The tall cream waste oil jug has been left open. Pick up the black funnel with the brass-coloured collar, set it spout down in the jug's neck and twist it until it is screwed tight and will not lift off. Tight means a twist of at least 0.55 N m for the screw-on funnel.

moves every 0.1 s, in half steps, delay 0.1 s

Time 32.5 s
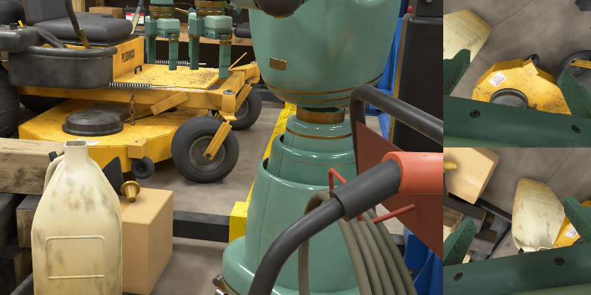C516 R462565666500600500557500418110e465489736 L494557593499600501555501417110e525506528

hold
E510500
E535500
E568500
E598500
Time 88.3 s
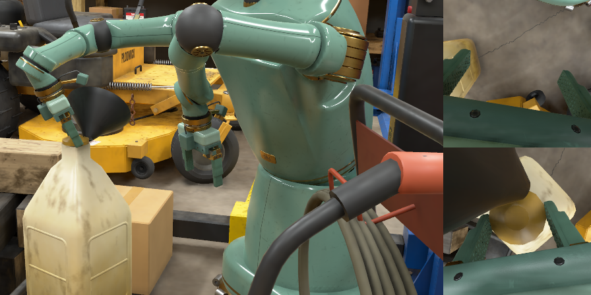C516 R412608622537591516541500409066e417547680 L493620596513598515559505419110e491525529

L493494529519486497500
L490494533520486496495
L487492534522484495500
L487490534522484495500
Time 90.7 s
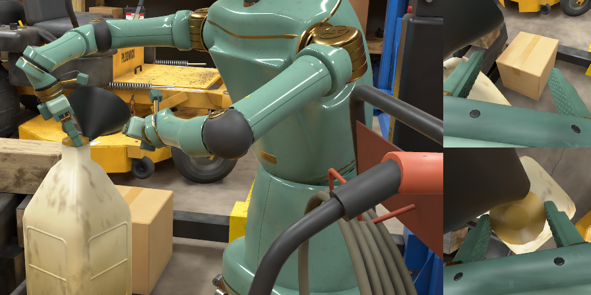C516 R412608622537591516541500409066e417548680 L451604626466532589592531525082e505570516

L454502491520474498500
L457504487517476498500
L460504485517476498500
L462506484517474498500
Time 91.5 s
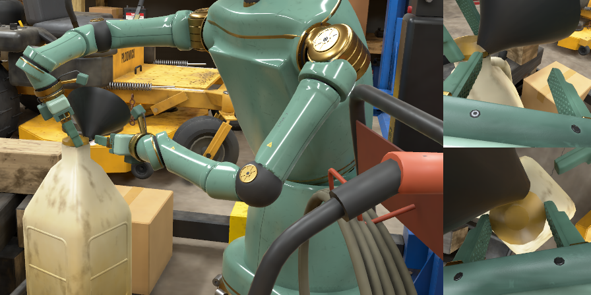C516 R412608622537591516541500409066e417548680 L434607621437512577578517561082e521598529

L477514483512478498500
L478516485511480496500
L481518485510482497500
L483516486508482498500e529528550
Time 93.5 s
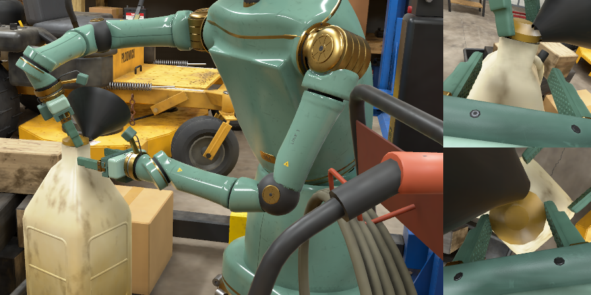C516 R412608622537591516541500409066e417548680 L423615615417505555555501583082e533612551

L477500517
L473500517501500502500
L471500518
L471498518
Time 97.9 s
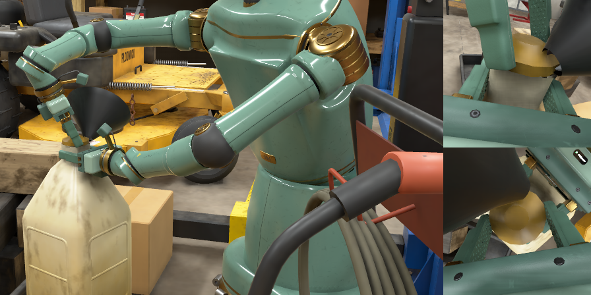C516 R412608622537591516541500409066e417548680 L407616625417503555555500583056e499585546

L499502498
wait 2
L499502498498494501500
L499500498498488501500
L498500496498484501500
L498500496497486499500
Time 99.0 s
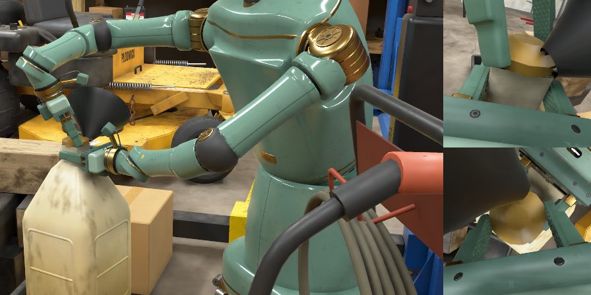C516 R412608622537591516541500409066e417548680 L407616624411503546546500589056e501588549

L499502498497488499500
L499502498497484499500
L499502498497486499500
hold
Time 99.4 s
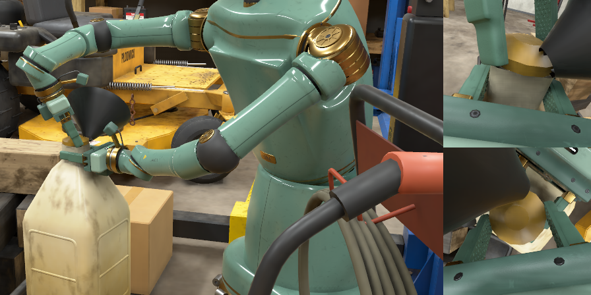C516 R412608622537591517541500409066e417548680 L407616624408503540540500592056e502589550

hold
hold
L497502499497492499500
L497502499497488499500
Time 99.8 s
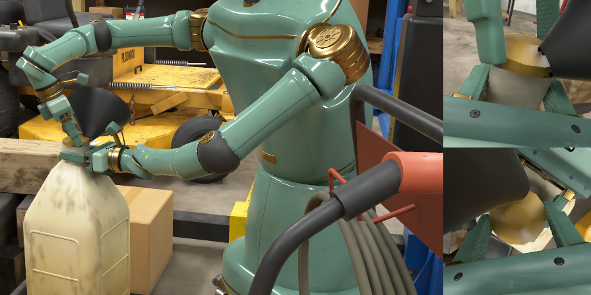C516 R412608622537591516541500409066e417548680 L406616624407503537537500593056e502590551

R502498499 L499502498497484499500e498502517
L499502498497484499500
L500502500496486497500
L500504500496486497500
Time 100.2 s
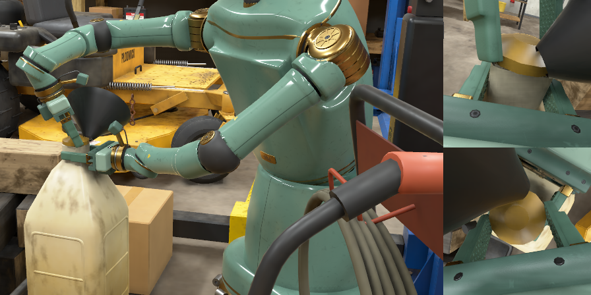C516 R412608622537591517541500409066e417548680 L406616623404502528528500596056e502591555

L500504500
hold
hold
L499504498498492496500
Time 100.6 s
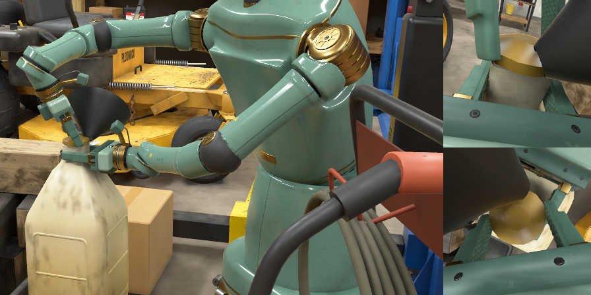C516 R412608622537591517542500409066e417548680 L406616623403502523523500597056e503592557

L499504498498486496500
L499504498498480496500
L499502498498482496500
L499502498498484496500
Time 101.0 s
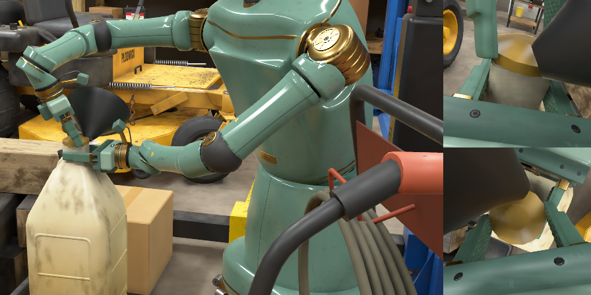C516 R412608622537591517542500409066e417548680 L406616623401502514514500599056e503592560

L500502500498486496500
L500502500498490496500
hold
hold
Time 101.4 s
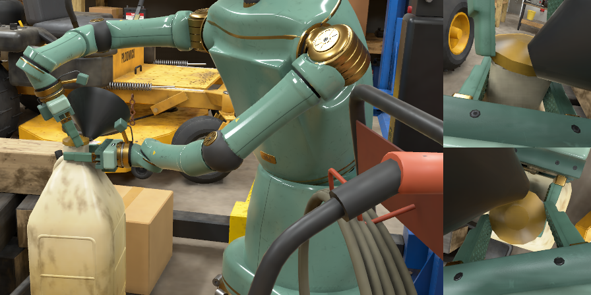C516 R412608622537591517542500409066e417548680 L406616622400502507507500600056e504593564

R501498497498506501500
R501498497498510501500
R502498499498512501500
R504498498500512500500
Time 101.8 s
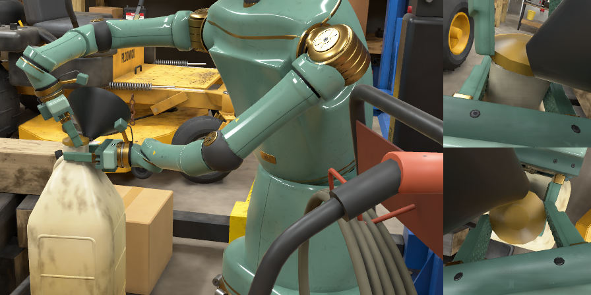C516 R412608622538591515537500407065e418548680 L406616622400502507507500600056e504593564

R503498496499512498500
R503498496499512498500
hold
hold
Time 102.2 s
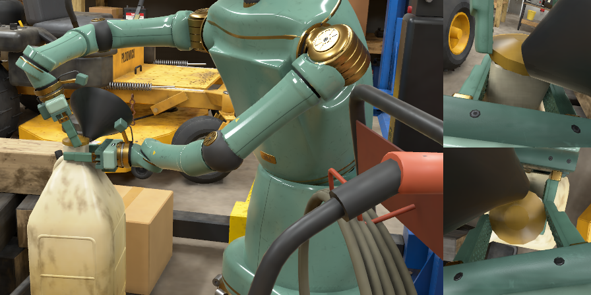C516 R412608622539591512530500405065e418548682 L406616622400502507507500600056e504593564

R504498498500506500500
R503496496500510500500
R501498497499512498500
R502498499500512500500
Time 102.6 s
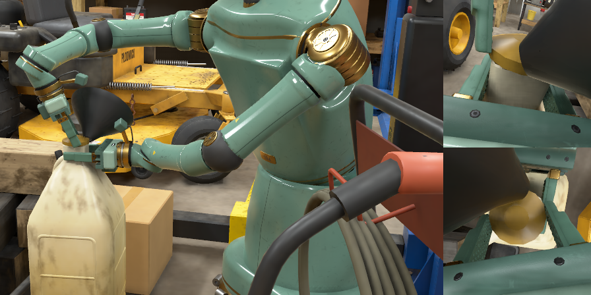C516 R412608622539591510526500403065e418548682 L406616622400502507507500600056e504593564

R502498499498512501500
R501498497500512500500
hold
hold
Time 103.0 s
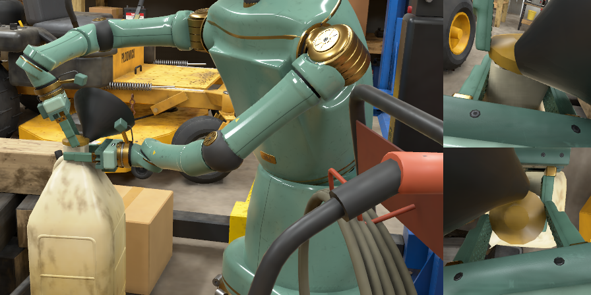C516 R412608622540591507518500402065e418547684 L406616622400502507507500600056e504593564

R502498499500502500500
R502498499500504500500
R502498499500506500500
hold
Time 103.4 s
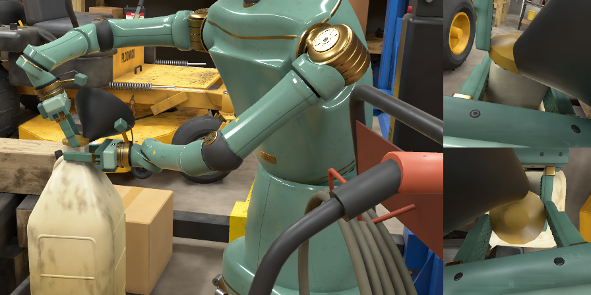C516 R412608622540591507517500401065e419547684 L406616622400502507507500600056e504593564

R501498497500504500500
hold
R502498499500504500500
hold
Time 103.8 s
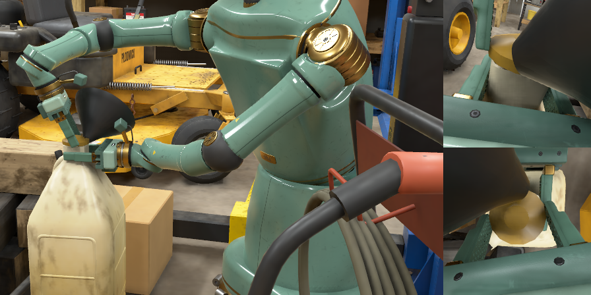C516 R412608622540591506515500401065e419547684 L406616622400502507507500600056e504593564

hold
R502498499500502500500
hold
hold
R502498499500502500500
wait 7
R502496499
R502494499
R502492499
R502490499
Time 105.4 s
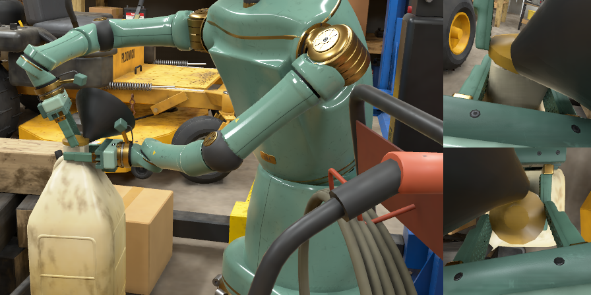C516 R412608622540591505513500401065e419547685 L406616622400502506506500600056e504593564

R502488499
R501486497
hold
hold
R502488499
R502490499
R501494497
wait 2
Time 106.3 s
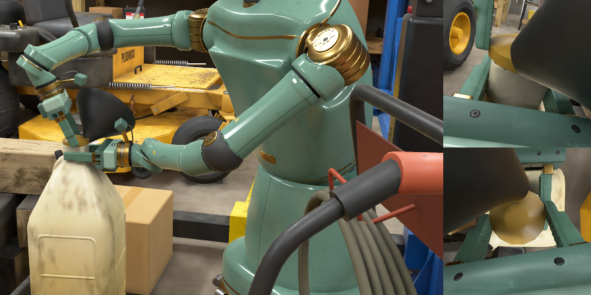C516 R412608622540592505513500401065e419547685 L406616622400502506506500600056e504593564

L501502502498500496520
hold
hold
hold
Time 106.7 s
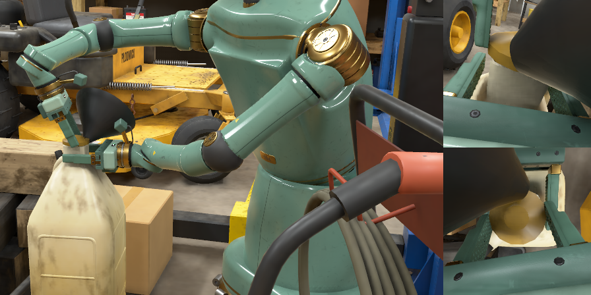C516 R412608622540591505513500401065e419547685 L406616622400503506506501600076e504593564

L503498501500500500508
L510498501
L519500501
L525502500e506506485
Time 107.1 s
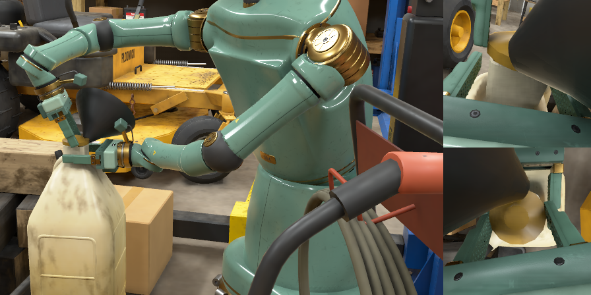C516 R412608622540591505513500401065e419547685 L407616623400504506506501600084e504593564

L531502499
L535500497
L539500497
L538500498
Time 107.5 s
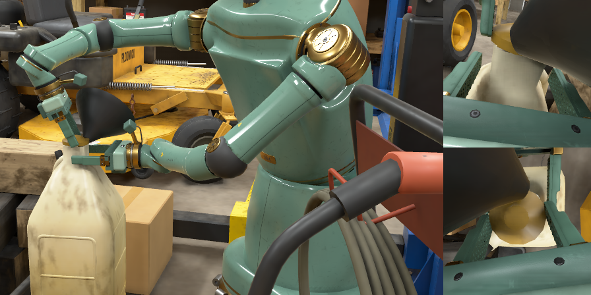C516 R412608622540591505513500401065e419547685 L413617622400504506506501600084e507596560

L536502499
L533502498
L532502501
L527500499e510506490
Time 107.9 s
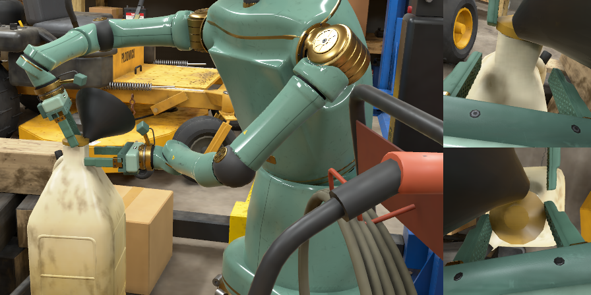C516 R412608622540591505513500401065e419547685 L421618622400504506506501600084e511599556

L522500499e507502492
L514500497
L506500499
hold
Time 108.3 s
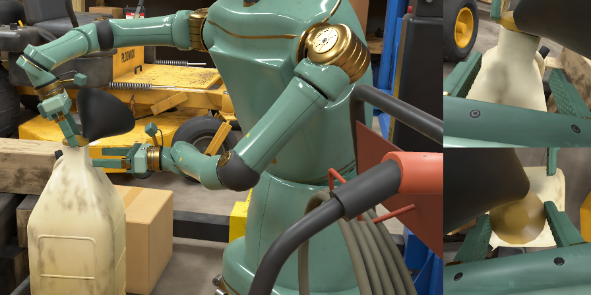C516 R412608622540591505513500401065e419547685 L425618621400504506506501600084e513600555

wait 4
L503496501
hold
hold
hold
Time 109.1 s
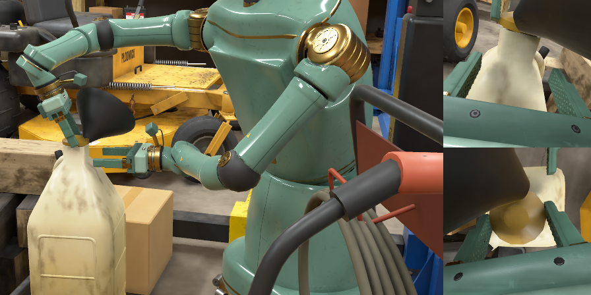C516 R412608622540591505513500401065e419547685 L426618621400504506506501600084e513600555

R502498499
R502502499500502500500
R500502500499508498500
R500502500499514498500
R501502502500518500500
R504502503500522500500
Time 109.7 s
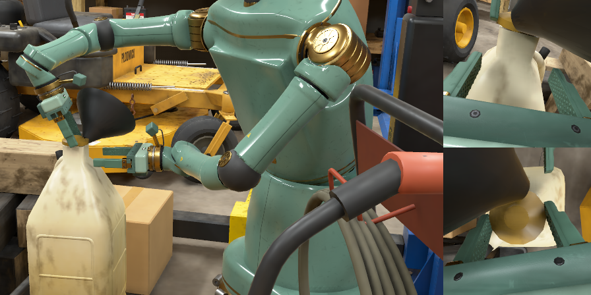C516 R411608621540591503507500400065e419547685 L426618621400504506506501600084e513600555

R504502503500524500500
R504504503499524498500
R503504501499524498500
R503504501500522500500
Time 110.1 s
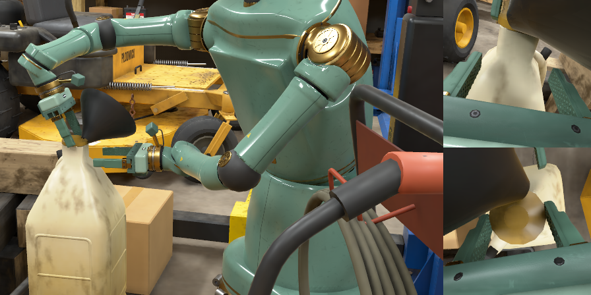C516 R411608621540591496491500400065e420547689 L426618621400504506506501600084e513600555

R503504501500520500500 L500498500
R503504501500518500500
R504504503500514500500
R504504503500512500500
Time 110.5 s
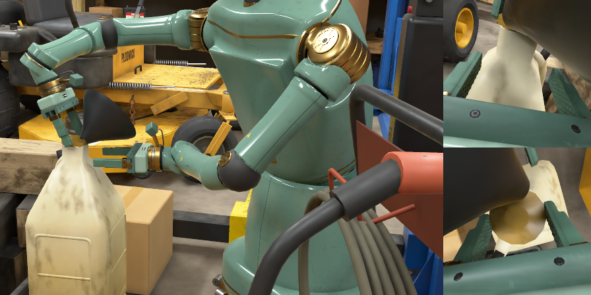C516 R411608621539591490476500403065e421547691 L426618621400504506506501600084e513600555

R504504503500508500500
R504504503500506500500
hold
hold
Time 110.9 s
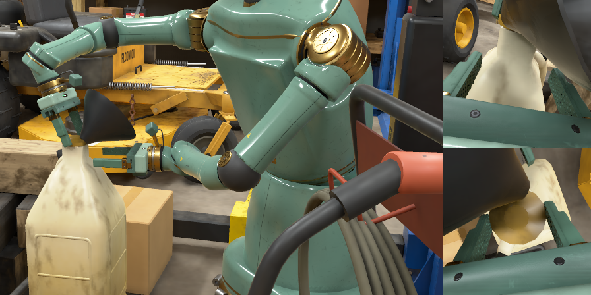C516 R411608622538592488470500405065e422547693 L426618621400504506506501600084e513600555

R503504501500506500500
R503506501500514500500
R503506501500518500500
R503506501500522500500
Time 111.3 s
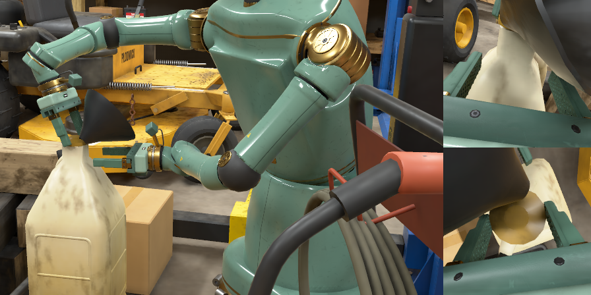C516 R411608622538592486465500406065e422547694 L426618621400504506506501600084e513600555

R503506501500526500500
R504506503500528500500
R504506503500528500500
R505506502500528500500
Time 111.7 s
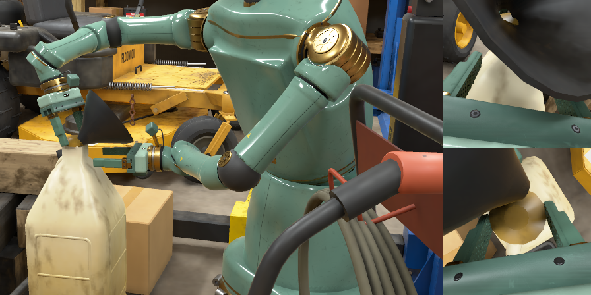C516 R411608622535592479449500414065e424546697 L426618621400504506506501600084e513600555

R504506500500526500500
R503504501500524500500
R500504500500522500500
R501504502500518500500
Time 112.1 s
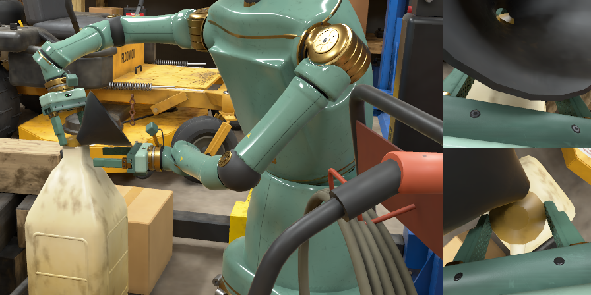C516 R411608622530591473435500424066e426546701 L426618621400504506506501600084e513600555

R501504502500514500500
R501504502500510500500
R503506501500508500500
R503506501500506500500
